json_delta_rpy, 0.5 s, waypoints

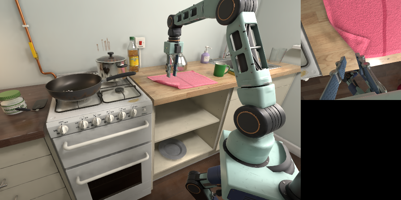R 405 -376 1001, 0 -1 -100, -67 -74 1, 33. Camera 221 499 1287, 31 -83 -47, -94 -35 0

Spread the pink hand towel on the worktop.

{"arm": {"position": {"x": -33.5, "y": -72.3, "z": -55.3}, "rotation": {"roll": 0.1, "pitch": 0.0, "yaw": 5.2}}}
